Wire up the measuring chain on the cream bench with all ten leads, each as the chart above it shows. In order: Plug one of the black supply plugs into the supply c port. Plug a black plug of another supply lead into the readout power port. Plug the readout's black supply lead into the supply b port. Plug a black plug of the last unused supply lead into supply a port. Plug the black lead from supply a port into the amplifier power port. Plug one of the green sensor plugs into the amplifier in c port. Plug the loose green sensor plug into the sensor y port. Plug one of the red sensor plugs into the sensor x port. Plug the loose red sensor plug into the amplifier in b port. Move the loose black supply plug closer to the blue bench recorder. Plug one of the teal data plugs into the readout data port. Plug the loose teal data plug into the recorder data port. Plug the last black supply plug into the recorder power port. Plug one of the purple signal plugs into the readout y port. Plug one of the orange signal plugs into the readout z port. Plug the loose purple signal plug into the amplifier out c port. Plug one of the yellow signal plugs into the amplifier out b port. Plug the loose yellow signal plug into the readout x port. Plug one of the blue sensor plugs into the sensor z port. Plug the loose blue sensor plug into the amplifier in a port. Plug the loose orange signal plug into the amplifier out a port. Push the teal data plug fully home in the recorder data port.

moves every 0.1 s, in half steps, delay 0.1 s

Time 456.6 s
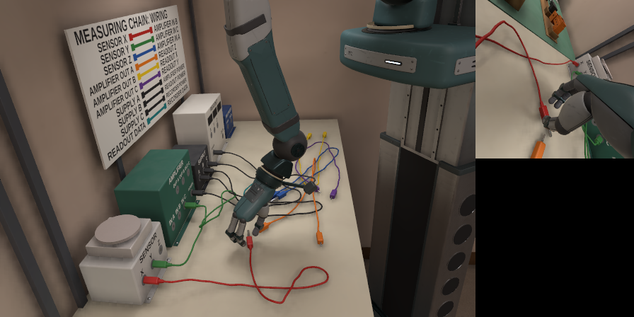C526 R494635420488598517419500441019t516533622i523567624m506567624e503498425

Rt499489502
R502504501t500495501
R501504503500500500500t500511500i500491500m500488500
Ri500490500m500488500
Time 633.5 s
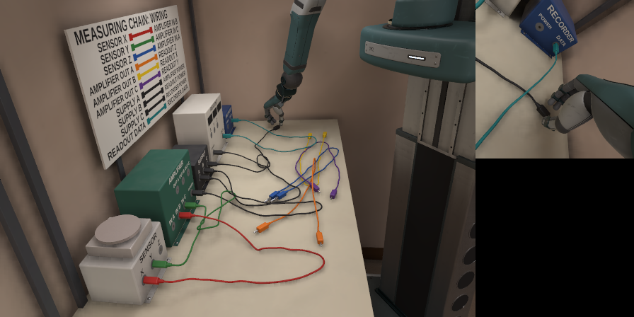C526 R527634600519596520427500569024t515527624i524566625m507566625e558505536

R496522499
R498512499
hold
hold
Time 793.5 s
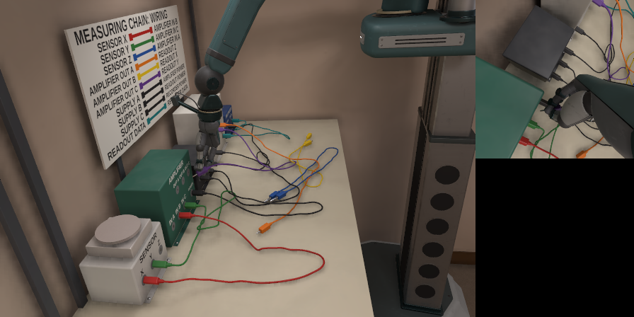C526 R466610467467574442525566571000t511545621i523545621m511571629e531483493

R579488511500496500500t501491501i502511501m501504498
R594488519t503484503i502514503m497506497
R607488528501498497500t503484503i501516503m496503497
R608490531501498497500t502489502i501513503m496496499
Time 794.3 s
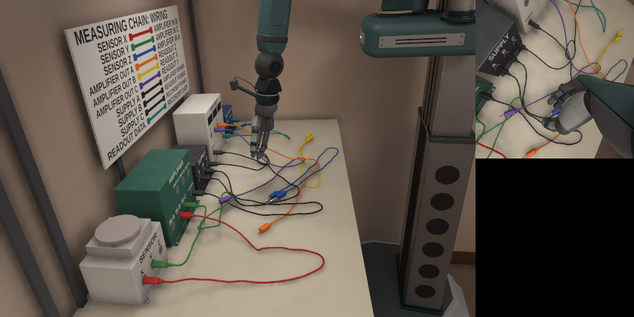C526 R505606477468574441522566571028t515526624i524567625m507569625e539463494

hold
R502500499
hold
hold
R503500497501490502500
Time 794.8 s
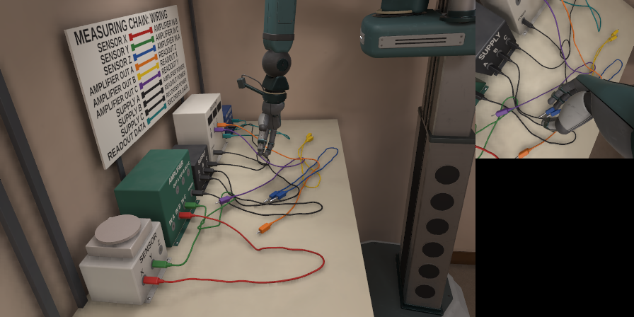C526 R507606478469574441523566571028t515526624i524568626m507569625e539462494

R506502494500476506500
R510502491501464510500
R512502486502454514500
R514502483503448518500
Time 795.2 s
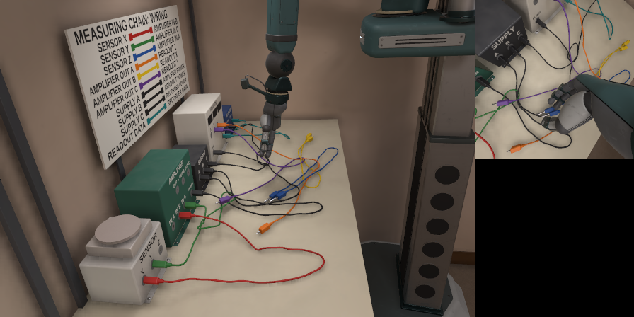C526 R510606475480573435499566575028t515526624i524568626m507569625e540462493

R516502483506444519500
R517502482506444519500
R517502482508446519500
R517500480508446520500
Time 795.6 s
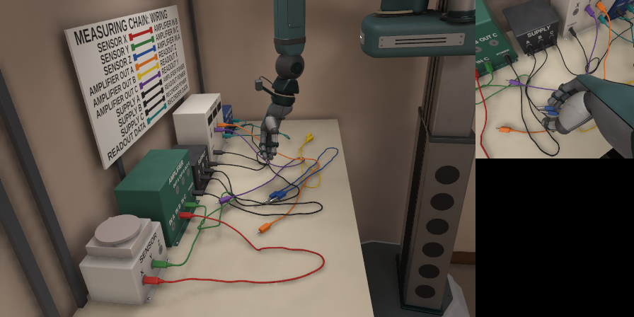C526 R514607471497575434459559569028t515526624i524568626m507569625e540464491

R516500478508446520500
R516500478510446520500
R517500480511446522500
R519502480513448521500
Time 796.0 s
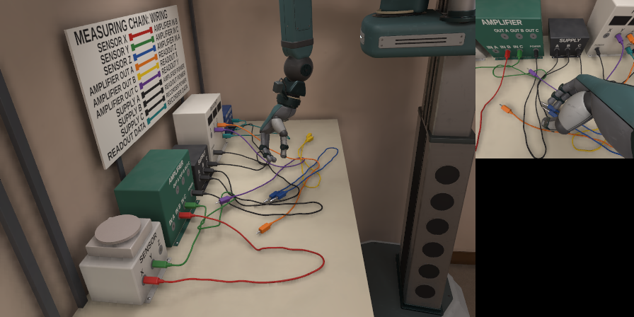C526 R518607468511581442425545549028t515526624i524568626m507569625e540465488

R518502478513448521500
R518500478513448523500
R518500478514448525500
R518500478514448525500
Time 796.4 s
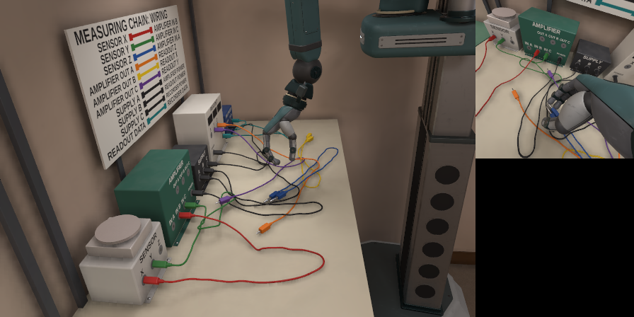C526 R522607464516589457405526518028t515526624i524568626m507569625e541466484

R520500477516450524500
R520500477516452524500
R521500479516454524500
R517502482513462521500
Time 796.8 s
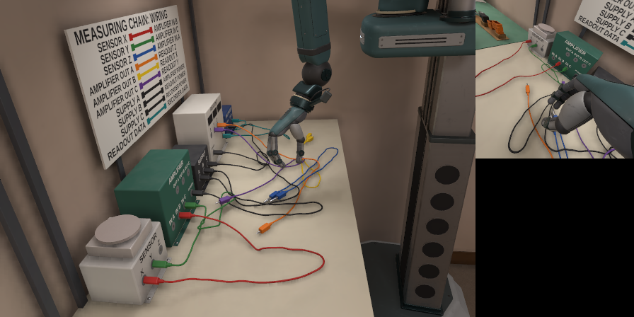C526 R525608460511596474402507484028t515526624i524568626m507569625e543468479

R514502485509470516500
R510500491505482509500
hold
R502500499500500500500
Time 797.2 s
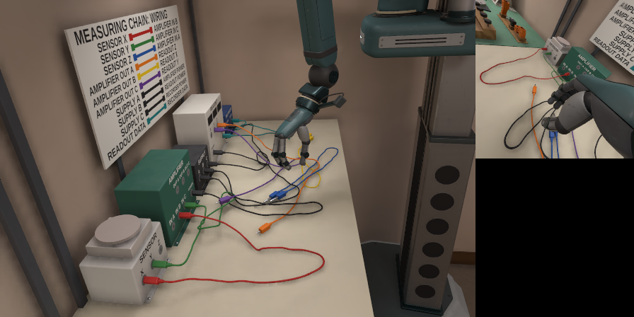C526 R527608458507598480405500470028t515526624i524568626m507569625e544469477

R500500500
hold
B500500497
B500500491
B500500483
B500500474
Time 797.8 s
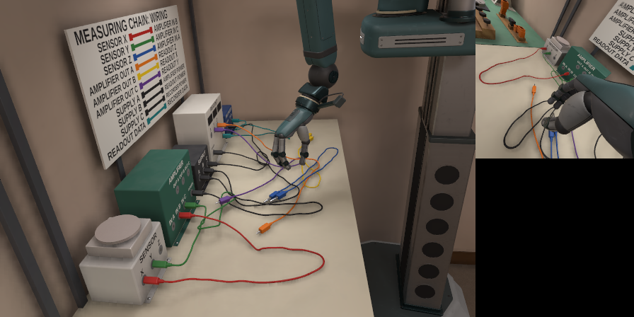C526 R526608460506598480404500472028t515526624i524568626m507569625e543469479

B500500467
B500500460
B500500454
R499500503 B500500447
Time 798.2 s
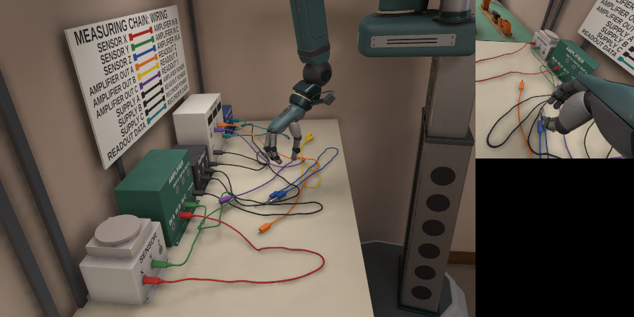C526 R521608471504598480402500482028t515526624i524568626m507569625e539469489

B500500441
B500500436
B500500432
B500500428
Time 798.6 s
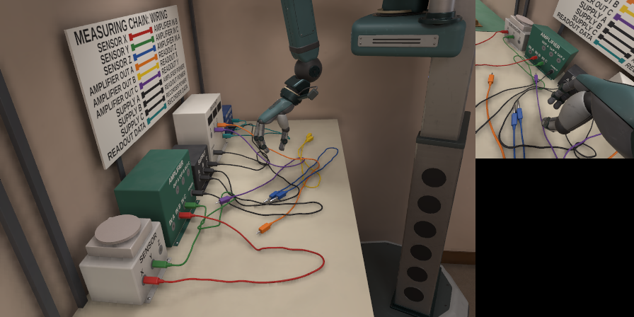C526 R514608491500598479400500501028t515526624i524568626m507569625e536469506

B500500424
B500500421
B500500419
B500500418
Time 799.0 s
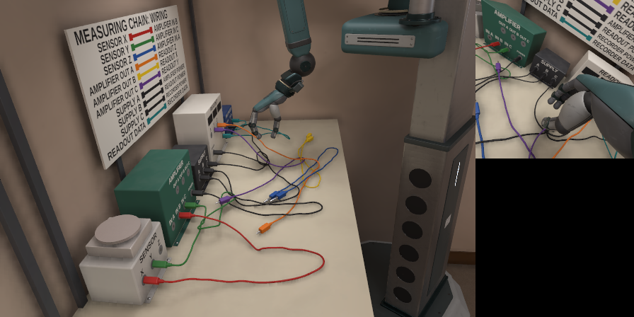C526 R512608517496598480403500524028t515526624i524568626m507569625e536469527

B500500418
B500500418
B500500418
B500500419
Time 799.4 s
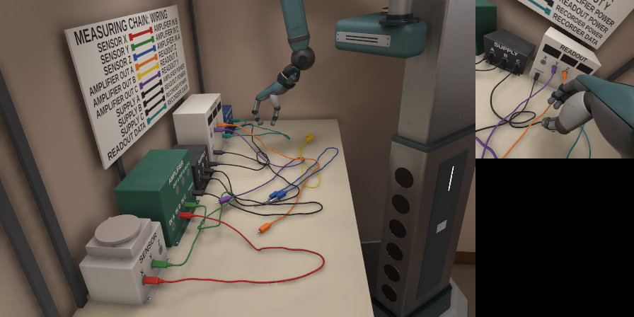C526 R516608545491598481412501547028t515526624i524568626m507569625e542469548

B500500422
B500500426
B500500430
B500500434
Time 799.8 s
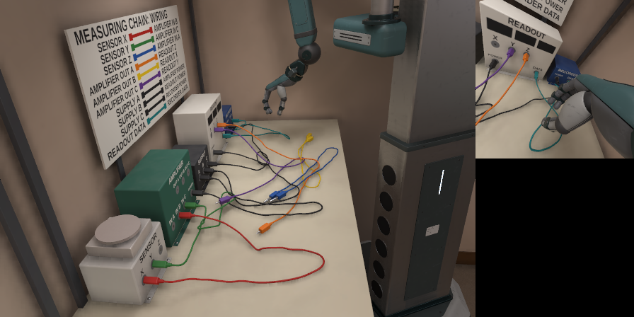C526 R526608569486598484425501567028t515526624i524568626m507569625e551469566

B500500439
B500500445
B500500451
B500500457
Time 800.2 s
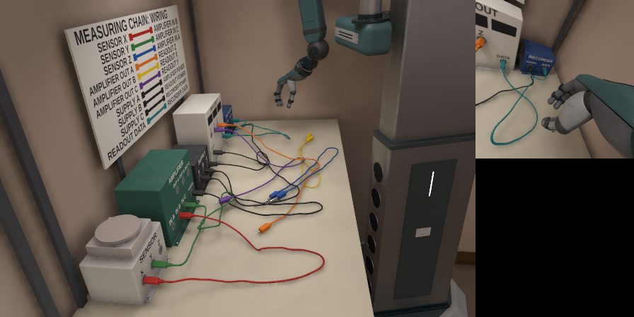C526 R537608586484598487439500579028t515526624i524568626m507569625e561469578

B500500464
B500500472
B500500479
B500500487
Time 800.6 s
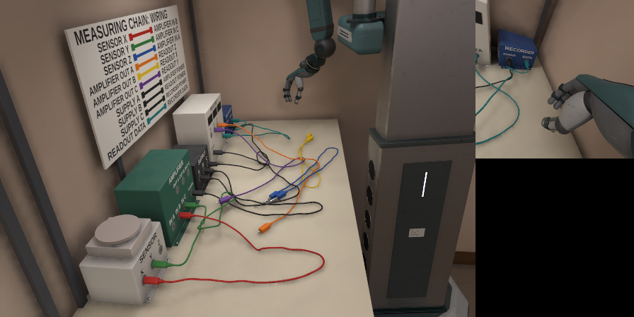C526 R545608594483598489447500585028t515526624i524568626m507569625e567469583

R498500498 B499500494
B494500499
B485500500
B473500500
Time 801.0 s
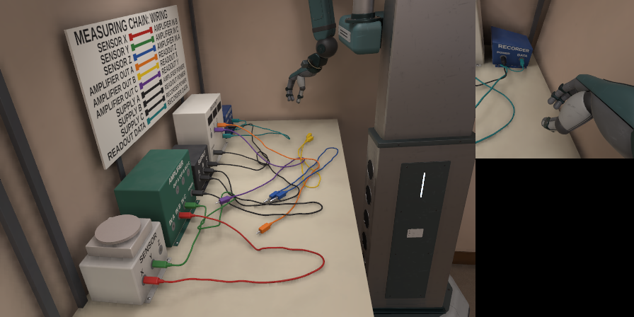C526 R546608594482598489448501586028t515526624i524568626m507569625e568469581

B461500500
B451500500
B444500500
B439500500
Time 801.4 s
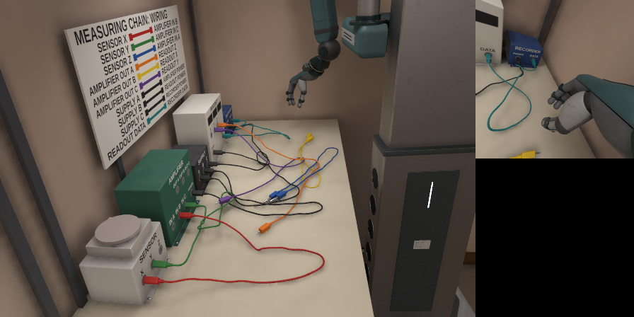C526 R544608576482598489448501586028t515526624i524568626m507569625e566469560

B436500499
B436500499
B438500499
B442500500
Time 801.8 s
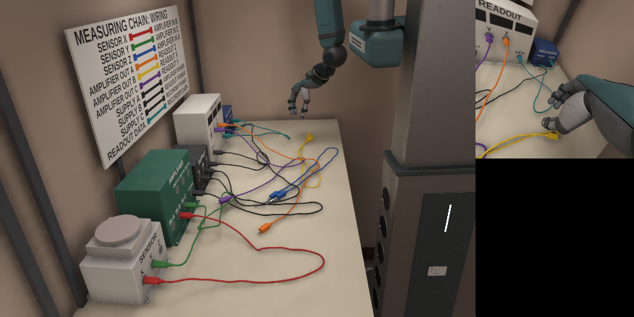C526 R543608548482598489449500586028t515526624i524568626m507569625e565469533

B448500500
B457500500
B468500499
B479500499
